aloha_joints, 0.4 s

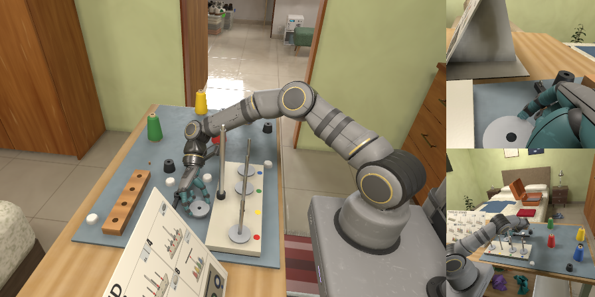R joints 47 67 35 69 14 73 -70, 483 -67 37, -46 39 -80, 63 77 1, 34, tips 13 7 104, 12 70 105, 5 37 56. Torso joints 530. Base. Camera 364 497 662, 8 -80 -59, -99 -11 3
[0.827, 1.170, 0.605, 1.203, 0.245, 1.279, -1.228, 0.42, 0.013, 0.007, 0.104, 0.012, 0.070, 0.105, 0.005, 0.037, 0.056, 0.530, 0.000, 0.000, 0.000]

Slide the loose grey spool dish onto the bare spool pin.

[0.874, 0.921, 0.676, 1.262, 0.316, 1.421, -1.096, 0.24, 0.014, 0.018, 0.104, 0.013, 0.059, 0.104, 0.005, 0.038, 0.053, 0.530, 0.000, 0.000, 0.000]
